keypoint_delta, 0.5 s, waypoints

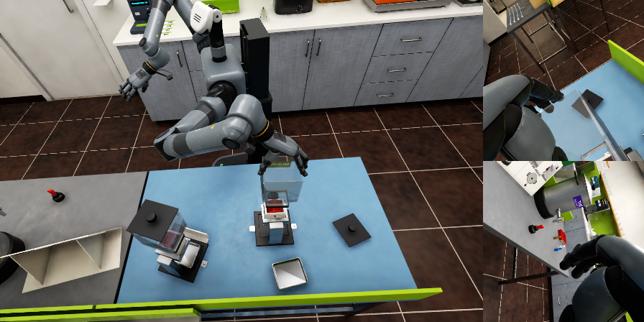R -565 689 988, -58 80 14, -50 -22 -84, 86, tips 16 -4 124, 28 98 125, 6 98 124, -17 98 121. L 80 586 419, -3 99 -15, -100 -4 -3, 96, tips 17 16 121, 30 -111 121, 6 -107 124, -18 -107 121. Base. Camera 1707, -5 78 62, 100 7 0

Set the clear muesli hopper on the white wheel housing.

R500500500497499497502501505t500500500i500499500m500499500r500500500 L499514495506499500497499501t498482503i499521506m500508500r501511502
